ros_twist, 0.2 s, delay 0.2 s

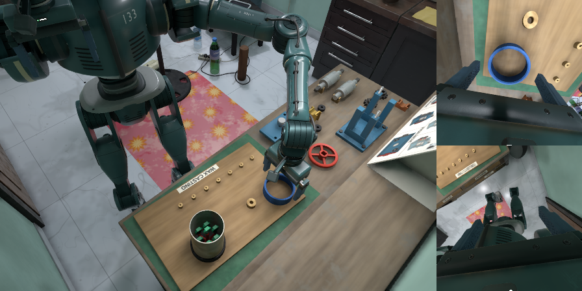R 245 -109 420, 0 0 -100, 0 -100 0, 110. L 533 309 76, 0 0 -100, -98 -22 0, 110. Base. Camera 842 -41 808, -54 26 -80, 43 90 1

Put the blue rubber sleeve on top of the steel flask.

right_twist: {linear: {x: 0.000, y: 0.000, z: 0.000}, angular: {x: 0.00, y: 0.00, z: 0.00}}
right_gripper: {position: 0.110}
left_twist: {linear: {x: 0.000, y: 0.001, z: -0.003}, angular: {x: 0.00, y: 0.00, z: 0.00}}
left_gripper: {position: 0.110}
cmd_vel: {linear: {x: 0.000, y: 0.000}, angular: {z: 0.00}}
